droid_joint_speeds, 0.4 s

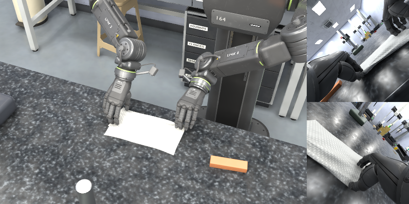R joints 99 58 -115 112 51 -58 74, 539 -250 13, -2 -1 -100, 100 -9 -2, 55, tips 12 11 104, 17 78 104, 3 79 104, -11 69 102, -23 71 91. L joints 100 2 -126 108 21 -81 126, 525 -69 23, 50 -6 -87, -86 11 -50, 0, tips 13 -32 105, 18 -43 106, 4 -41 106, -11 -38 103, -23 -40 92. Torso joints 655. Camera 1239 143 836, -66 -27 -70, -38 93 0

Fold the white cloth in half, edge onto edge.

[-0.01, 0.02, 0.00, 0.02, -0.02, -0.01, 0.01, 0.95, 0.002, 0.059, -0.014, 0.000, -0.046, -0.003, 0.000, -0.030, -0.001, 0.000, -0.012, 0.000, 0.000, -0.012, 0.001, 0.00, 0.00, 0.00, 0.00, 0.00, 0.00, 0.00, 1.00, 0.000, 0.000, 0.000, 0.000, 0.000, 0.000, 0.000, 0.000, 0.000, 0.000, 0.000, 0.000, 0.000, 0.000, 0.000, 0.000]
